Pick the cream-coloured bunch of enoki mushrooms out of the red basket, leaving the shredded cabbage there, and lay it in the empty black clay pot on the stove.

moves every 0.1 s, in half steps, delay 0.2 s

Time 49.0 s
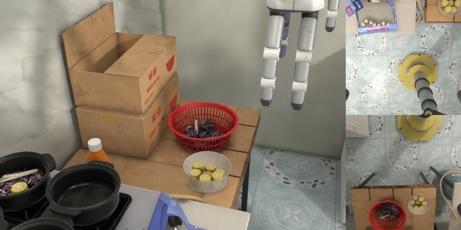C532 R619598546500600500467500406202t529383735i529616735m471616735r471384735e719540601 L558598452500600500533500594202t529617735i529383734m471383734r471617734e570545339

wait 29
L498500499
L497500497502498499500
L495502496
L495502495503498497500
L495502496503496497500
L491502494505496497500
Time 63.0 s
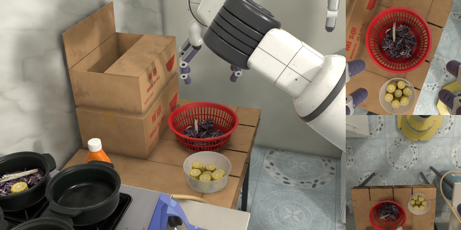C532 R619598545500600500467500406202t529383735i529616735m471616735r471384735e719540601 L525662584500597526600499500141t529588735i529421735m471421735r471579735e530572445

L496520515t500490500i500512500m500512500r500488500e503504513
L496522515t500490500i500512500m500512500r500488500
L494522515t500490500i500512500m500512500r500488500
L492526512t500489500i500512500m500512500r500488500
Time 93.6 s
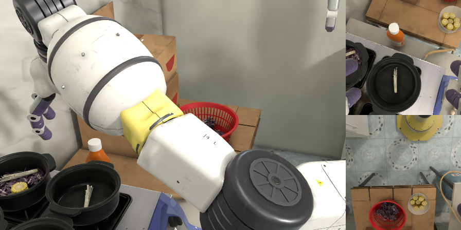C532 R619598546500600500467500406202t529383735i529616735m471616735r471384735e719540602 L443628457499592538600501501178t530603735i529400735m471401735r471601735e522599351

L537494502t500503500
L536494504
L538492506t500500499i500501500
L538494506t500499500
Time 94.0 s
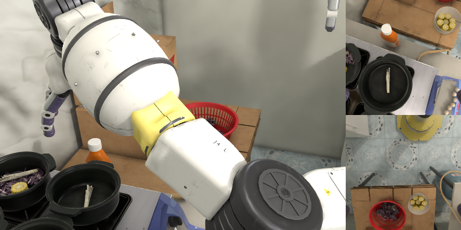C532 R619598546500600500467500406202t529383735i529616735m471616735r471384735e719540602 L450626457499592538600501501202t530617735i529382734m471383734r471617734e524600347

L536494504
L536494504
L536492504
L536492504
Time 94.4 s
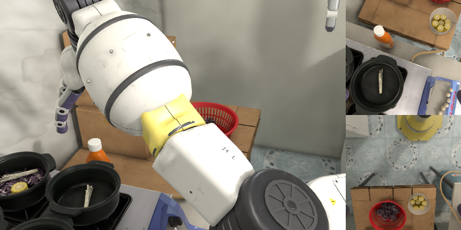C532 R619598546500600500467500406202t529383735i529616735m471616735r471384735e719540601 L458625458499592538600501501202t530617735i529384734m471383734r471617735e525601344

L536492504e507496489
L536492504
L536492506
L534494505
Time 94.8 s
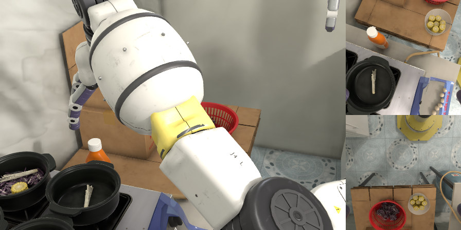C532 R619598546500600500467500406202t529383735i529616735m471616735r471384735e719540601 L466623459499592539600501501202t530617735i529384734m471383734r471617735e526602342

L534496505
L536494504
L536492504
L532492505
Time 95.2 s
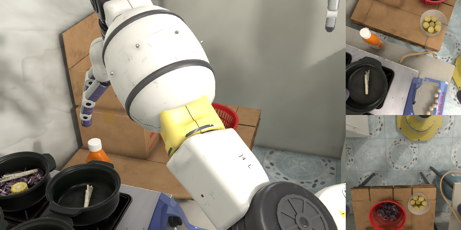C532 R619598546500600500467500406202t529383735i529616735m471616735r471384735e719540602 L473622460499592538600501501202t530617735i529384734m471383734r471617735e527602340

L528494505
L526496505
L522496504
L518496503
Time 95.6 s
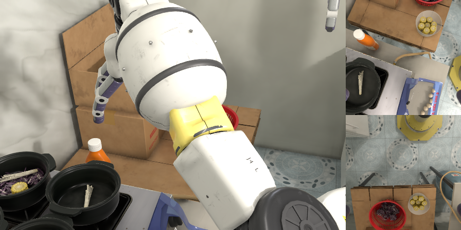C532 R619598546500600500467500406202t529383735i529616735m471616735r471384735e719540601 L480621461499592538600501501202t530617735i529384734m471383734r471617735e527603338

L512498501
L506500500
hold
hold
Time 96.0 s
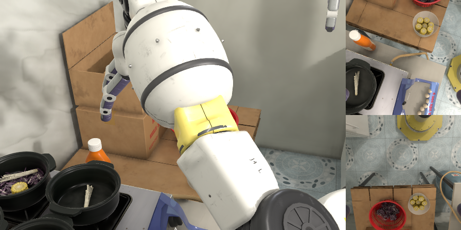C532 R619598546500600500467500406202t529383735i529616735m471616735r471384735e719540601 L484620461499592539600501500202t530617735i529384734m471383734r471617735e528603338

hold
hold
hold
hold
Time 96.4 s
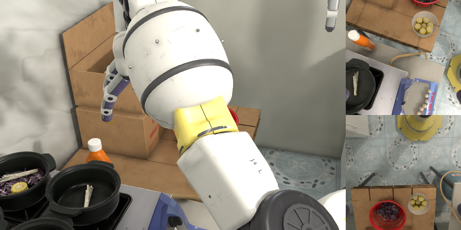C532 R619598546500600500467500406202t529383735i529616735m471616735r471384735e719540601 L484620461500592539600500500202t530617735i529384734m471383734r471617735e528604338

hold
hold
hold
hold
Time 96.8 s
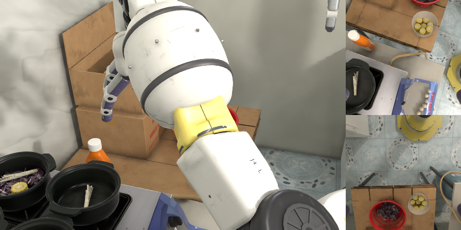C532 R619598546500600500467500406202t529383735i529616735m471616735r471384735e719540601 L484620461500592539600500500202t530617735i529384734m471383734r471617735e528604338

hold
hold
hold
hold
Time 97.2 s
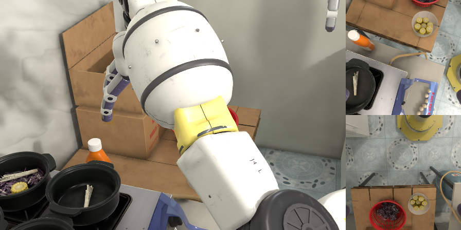C532 R619598546500600500467500406202t529383735i529616735m471616735r471384735e719540601 L484620461500592539600500500202t530617735i529384734m471383734r471617735e528604338

done
